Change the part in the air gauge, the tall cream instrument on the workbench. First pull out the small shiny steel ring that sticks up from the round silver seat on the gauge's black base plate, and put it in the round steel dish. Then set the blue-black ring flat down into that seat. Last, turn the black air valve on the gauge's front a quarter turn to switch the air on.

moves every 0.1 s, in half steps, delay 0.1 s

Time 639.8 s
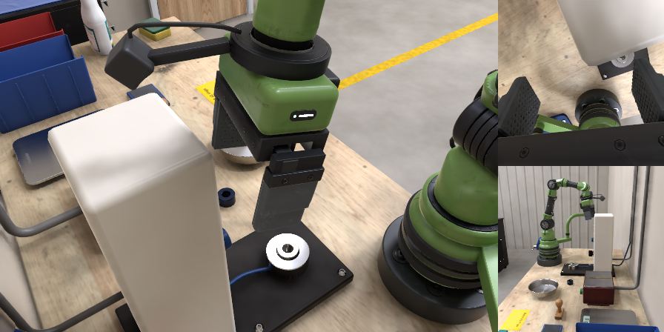C543 R503561314481598492463500593094

hold
R508500507502492501500
R522498514503482502500
R539498529510462503500
R555500540513442505500
R556508543518424505500
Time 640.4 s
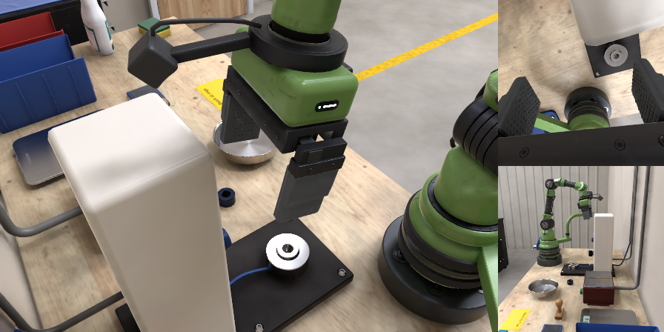C543 R508561317480598493451497587094

R546514540519412506500
R530520533523406508500
R517522528522406510500
R509524521522406510500
R504524518523406508500
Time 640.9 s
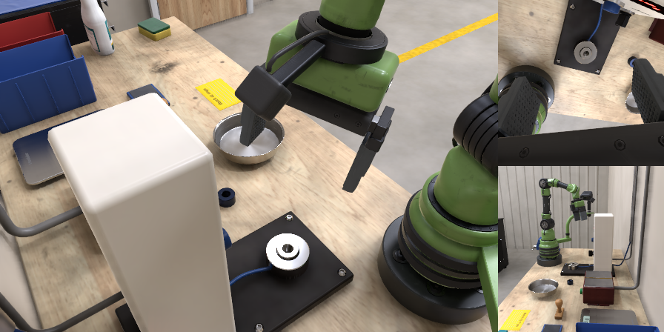C543 R515565324478597494410482539094

R502524517525404509500
R501524519525404509500
R502524517525406509500
R502522517525406509500
R502522517526406508500
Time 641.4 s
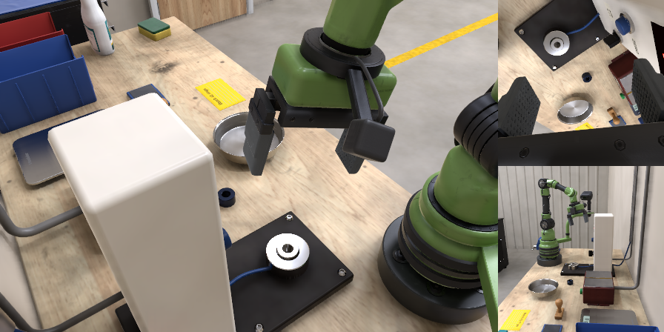C543 R516570328476597495408475469094

R504522518526406508500
R505524516527406508500
R505524516527406508500
R505522516527406508500
R506522517528406507500
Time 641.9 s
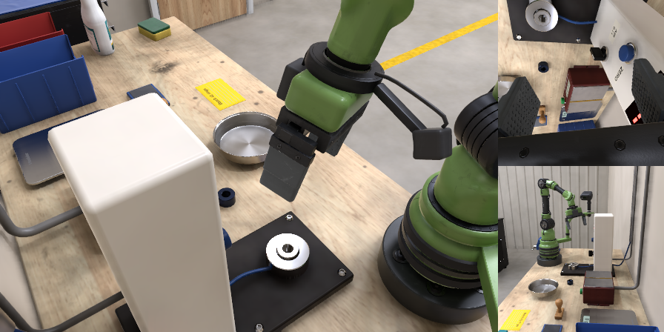C543 R516575331473596496452483414094

R507522516530406508500
R509522517530406508500
R509522517530408508500
R509522517530408508500
R507524516531408506500
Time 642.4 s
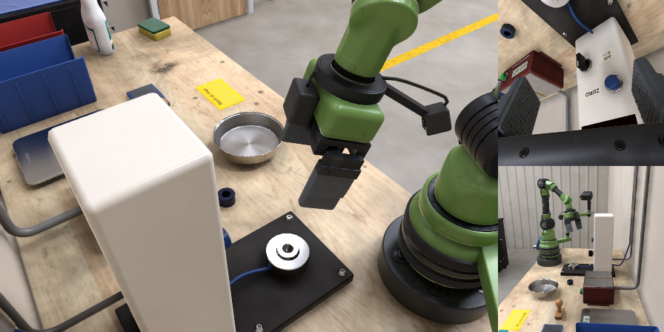C543 R518579335470595497518502402094

R507526516534408505494
R504532518534408505500
R501540519533408502483
R493560521531414499500
R484584525527426492487
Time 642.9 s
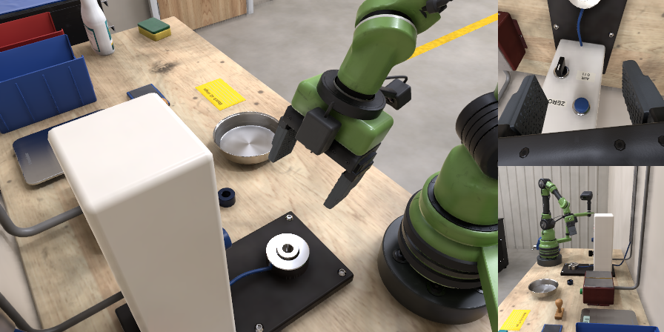C543 R519586338468595498575524438076

R477606528520450488500
R476620526510476483495
R484624521503496474500
R494622515501504466500
R503606511500504463500
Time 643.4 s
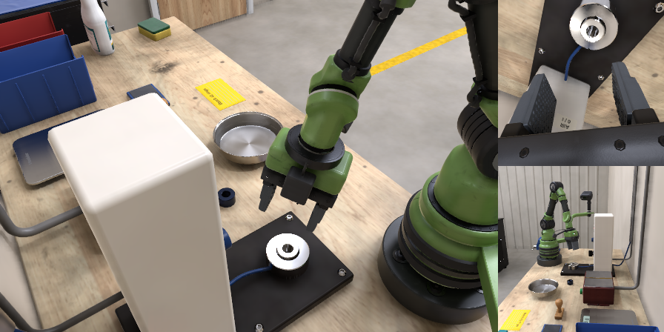C543 R515609343481598500591518463058

R506584506499504465500
R505554503500502475500
hold
R502510501500500496500
hold
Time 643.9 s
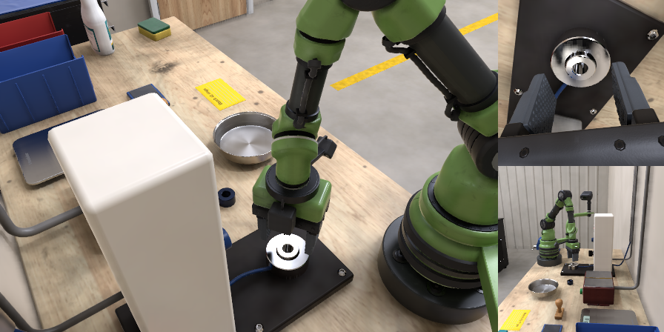C543 R515623344500600500592500461058

hold
hold
R498510499500500500495
R498518499500500500488
R497528498
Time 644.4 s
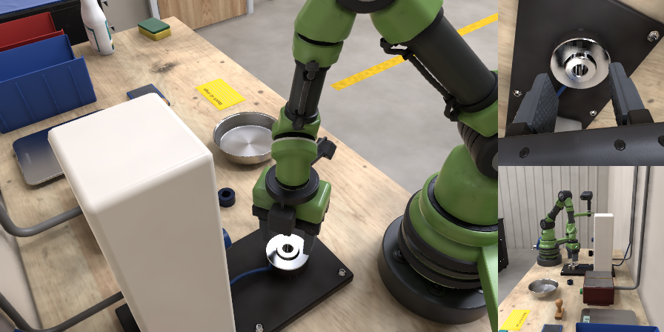C543 R515624344500600500592500461046

R498534499
R498532499
R500526500
R500516500
hold
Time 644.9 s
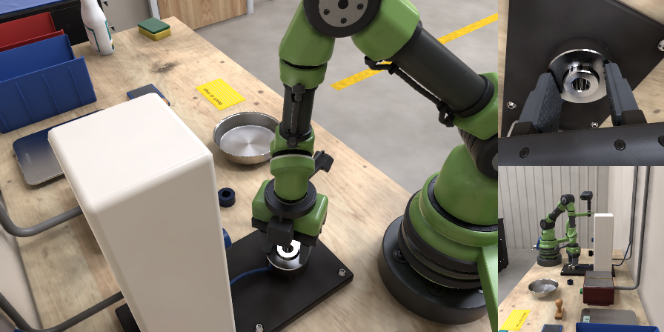C543 R515631344500600500592500461046

hold
R500500500500500500460
R500500500500500500460
R500500500500500500466
hold
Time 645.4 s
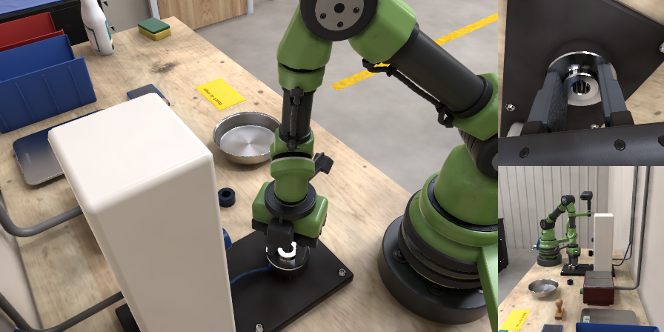C543 R515631344500600500592500461033

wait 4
R500492500
R500482500
R500468500
R497456501
R491442509500504504500
R479436520501510510500
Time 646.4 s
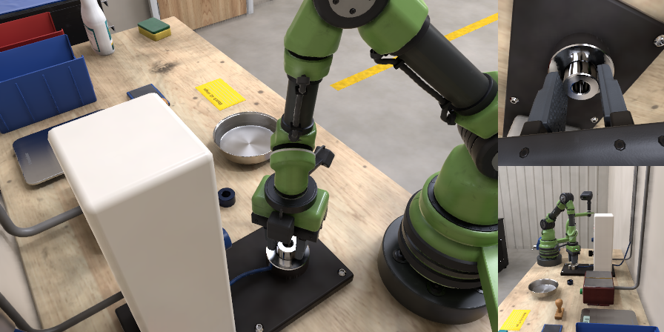C543 R515627344500600500592500461033

R460450542503518520500
R443472564503526527500
R437488584505530532500
R436494597508534534500
R438498610508534530500
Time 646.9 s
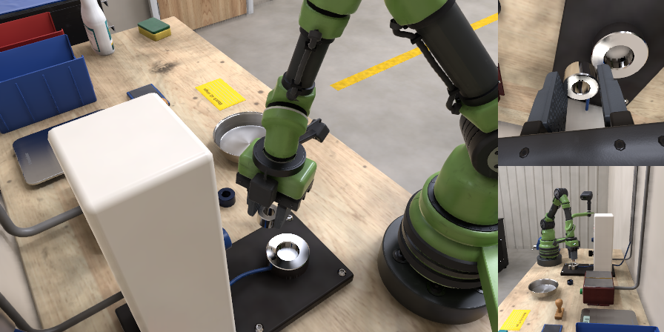C543 R507618353486599502585513449033

R442502623508536523500
R448508634506536515500
R457514638504534505500
R470520639498532495500
R483524640494532485500
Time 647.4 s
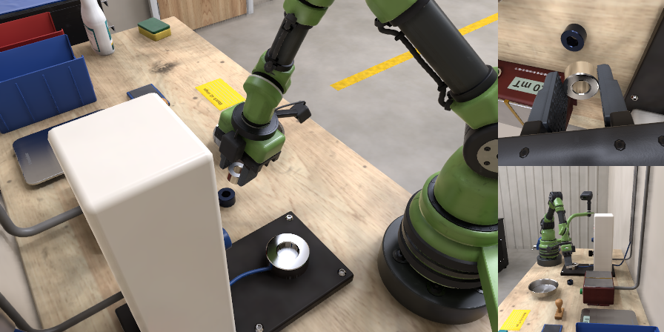C543 R495619378474596512567527431033

R499526637488532480500
R511528632484532475500
R524526621482534474500
R534522606481532476500
R536514582485526482500
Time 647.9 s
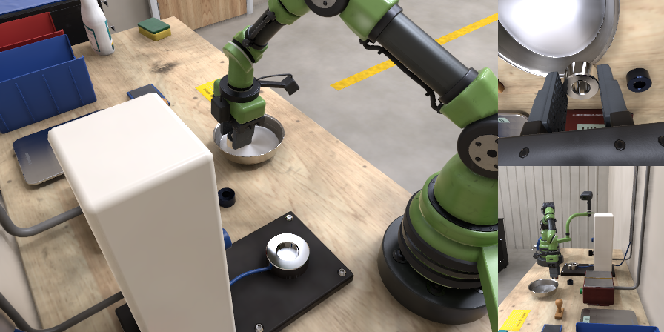C543 R494624406490599507552512415033

R530508556489520487500
R519504531493512492500
hold
hold
hold
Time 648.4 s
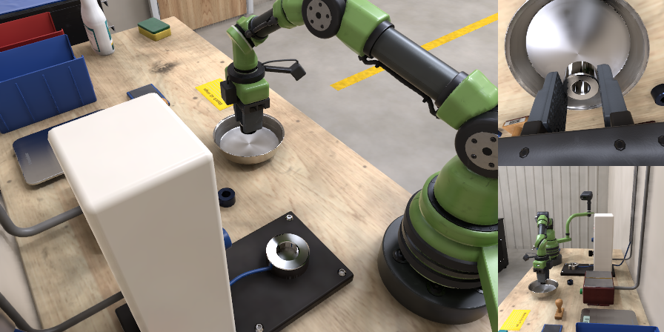C543 R500626418500600500541500409033

hold
R500512500
R500524500
R500538500
R499546502
R500542500
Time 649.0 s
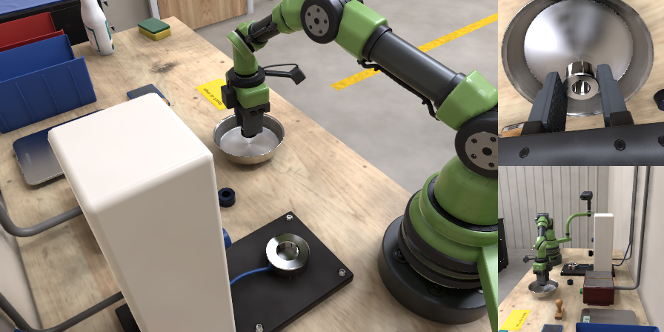C543 R500629418500600500540500409033

R500532500500500500515
R500518500
hold
hold
hold
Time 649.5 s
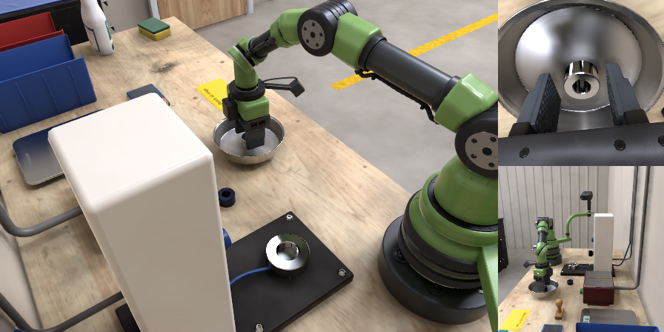C543 R500636418500600500540500409048

hold
R500486500
R498470499502500501504
R493444492503498504500
R484428480508496507506
R469434453514490515500
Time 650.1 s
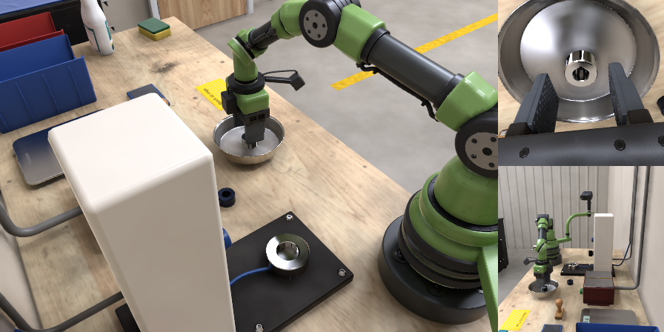C543 R499630418499600501541501409054

R456452423521486523503
R457470398517484523500
R462484384509484517500
R473496377496484500500
R482510377486482483500
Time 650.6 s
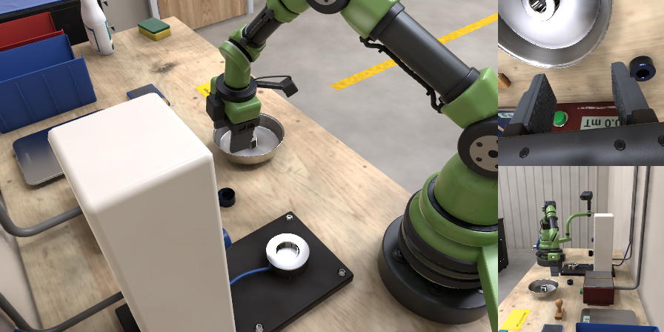C543 R491621400486598511548517414057

R492530392482484474500
R495548415484488475500
R500554447489494482500
R500548475
R500532491
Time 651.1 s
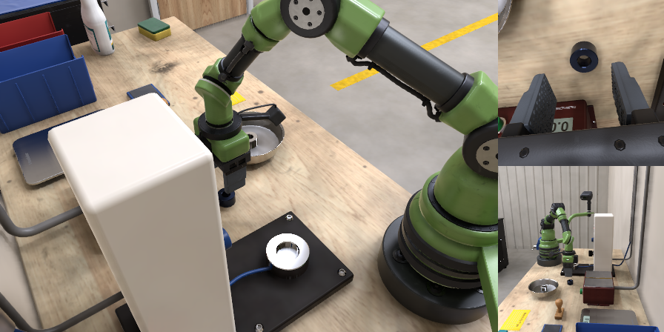C543 R489629381499600501557501418057

hold
hold
hold
hold
R500510500498500499494
R499520502498500499487
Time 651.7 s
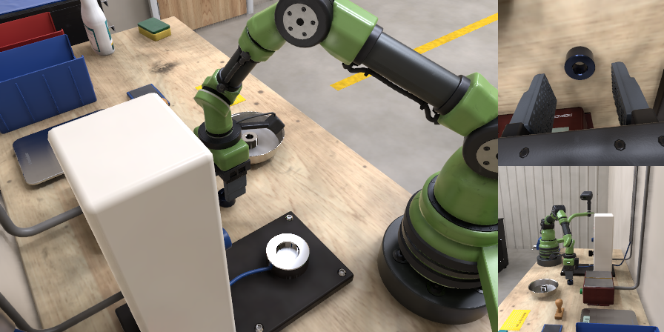C543 R489631380500600500557500418057

R499530502
R499534502
R499532502
R499526502
R500516500
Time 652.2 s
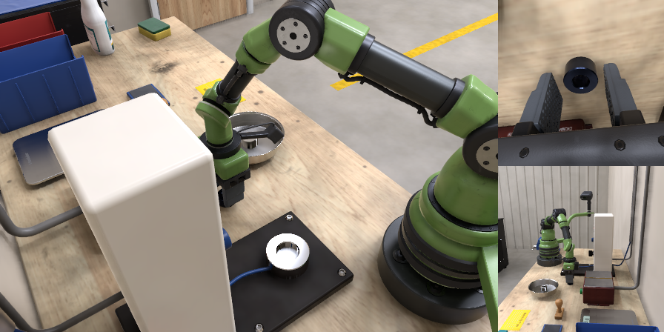C543 R489638381500600500557499418044

hold
hold
R500500500500498500460
R500500500500500500460
R500500500500500500460
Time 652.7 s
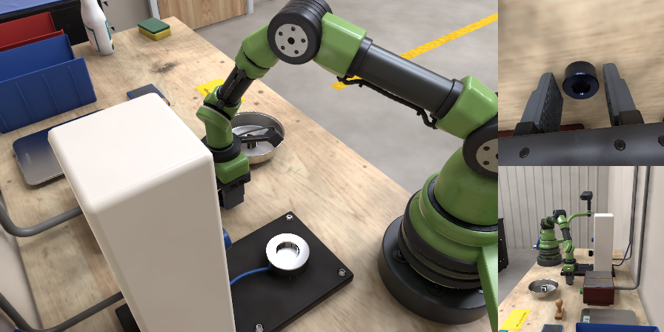C543 R489639381500600500558500418034

R500500500500500500490
R500500500500500500490
R500500500500500500490
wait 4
R500484500
R500466500
R501438494502496501500
R504422481500492500500
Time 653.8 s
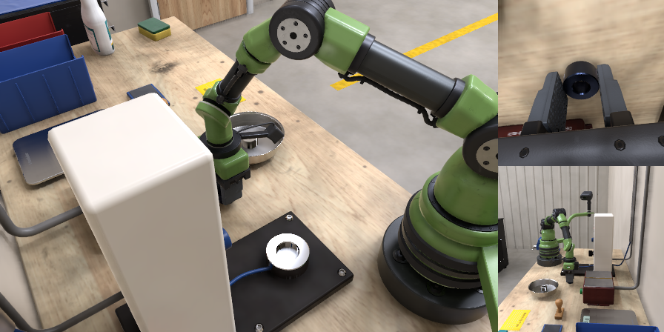C543 R489636381500600500558500418033

R517430450500482500500
R531452421500470500500
R546476397500460500500
R560490389498456499500
R572496392498454499500
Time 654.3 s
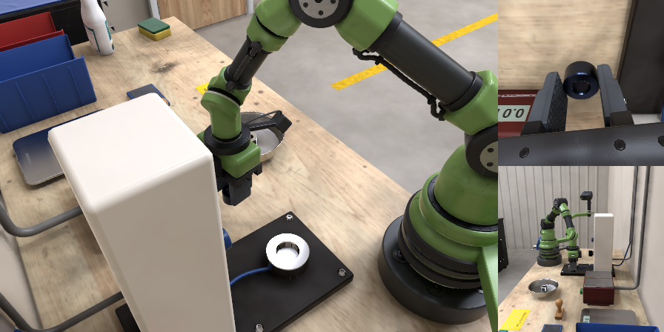C543 R494625367499600501572501430033

R581498396498454499500
R587496407498456499500
R586496420498460499500
R568506444498470499500
R544516467501482498500
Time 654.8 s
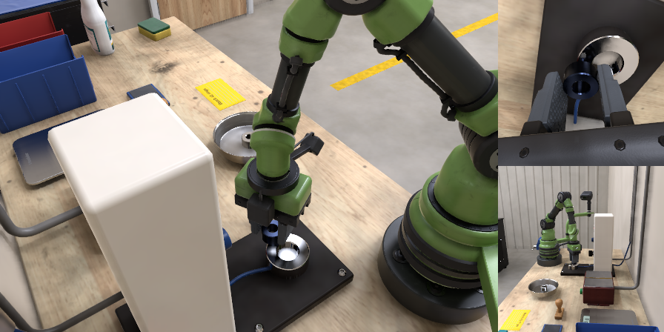C543 R511624347499600500590501456033

R522516485
R510510494500496500500
R504504497
hold
hold
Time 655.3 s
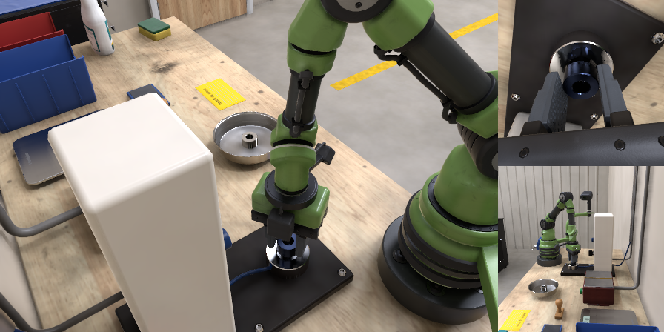C543 R515626344500600500592500461033

hold
R500502500
R500506500
R500508500
R500510500
R500510500
